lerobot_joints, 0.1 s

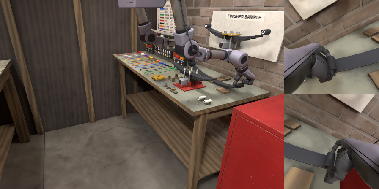R joints 13 -2 71 2 -47 11, 555 -238 911, 0 17 -99, 99 -14 -2, 25, tips 15 17 109, 23 71 109, 5 43 73, -11 40 65, -27 38 58. L joints 13 -2 72 2 -49 10, 557 239 919, 0 -17 -98, -99 -14 2, 0, tips 17 -42 105, 21 -52 106, 5 -45 63, -12 -43 56, -28 -40 51. Torso joints 758. Base. Camera -439 -984 1353, 37 83 -41, 91 -41 -1
{"right_j1.pos": 12.9, "right_j2.pos": -1.8, "right_j3.pos": 70.7, "right_j4.pos": 1.6, "right_j5.pos": -47.0, "right_j6.pos": 10.7, "right_grip.pos": 26, "right_thumb_x.pos": 15.3, "right_thumb_y.pos": 17.2, "right_thumb_z.pos": 108.7, "right_index_x.pos": 23.1, "right_index_y.pos": 71.2, "right_index_z.pos": 109.1, "right_middle_x.pos": 5.0, "right_middle_y.pos": 43.3, "right_middle_z.pos": 73.0, "right_ring_x.pos": -11.4, "right_ring_y.pos": 40.4, "right_ring_z.pos": 64.6, "right_little_x.pos": -27.1, "right_little_y.pos": 38.0, "right_little_z.pos": 58.4, "left_j1.pos": 12.9, "left_j2.pos": -1.5, "left_j3.pos": 72.3, "left_j4.pos": 2.4, "left_j5.pos": -48.5, "left_j6.pos": 10.2, "left_grip.pos": 0, "left_thumb_x.pos": 17.3, "left_thumb_y.pos": -42.4, "left_thumb_z.pos": 105.5, "left_index_x.pos": 21.4, "left_index_y.pos": -52.0, "left_index_z.pos": 106.3, "left_middle_x.pos": 5.0, "left_middle_y.pos": -45.1, "left_middle_z.pos": 63.2, "left_ring_x.pos": -11.8, "left_ring_y.pos": -42.8, "left_ring_z.pos": 55.7, "left_little_x.pos": -27.7, "left_little_y.pos": -39.8, "left_little_z.pos": 50.7, "t1.pos": 757.6, "forward.pos": 0.0, "left.pos": 0.0, "turn_left.pos": 0.0}

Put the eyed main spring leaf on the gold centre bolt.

{"right_j1.pos": 13.1, "right_j2.pos": -1.8, "right_j3.pos": 70.7, "right_j4.pos": 1.6, "right_j5.pos": -47.0, "right_j6.pos": 10.7, "right_grip.pos": 0, "right_thumb_x.pos": 17.3, "right_thumb_y.pos": 39.2, "right_thumb_z.pos": 102.6, "right_index_x.pos": 22.1, "right_index_y.pos": 51.5, "right_index_z.pos": 100.1, "right_middle_x.pos": 5.0, "right_middle_y.pos": 43.3, "right_middle_z.pos": 70.0, "right_ring_x.pos": -11.4, "right_ring_y.pos": 40.4, "right_ring_z.pos": 61.7, "right_little_x.pos": -27.1, "right_little_y.pos": 38.0, "right_little_z.pos": 56.0, "left_j1.pos": 13.0, "left_j2.pos": -1.5, "left_j3.pos": 72.3, "left_j4.pos": 2.6, "left_j5.pos": -48.7, "left_j6.pos": 9.9, "left_grip.pos": 0, "left_thumb_x.pos": 18.3, "left_thumb_y.pos": -56.4, "left_thumb_z.pos": 99.0, "left_index_x.pos": 20.4, "left_index_y.pos": -37.0, "left_index_z.pos": 94.3, "left_middle_x.pos": 5.0, "left_middle_y.pos": -44.6, "left_middle_z.pos": 63.2, "left_ring_x.pos": -11.6, "left_ring_y.pos": -42.9, "left_ring_z.pos": 55.7, "left_little_x.pos": -27.5, "left_little_y.pos": -39.9, "left_little_z.pos": 50.6, "t1.pos": 757.9, "forward.pos": -0.1, "left.pos": 0.0, "turn_left.pos": 0.0}
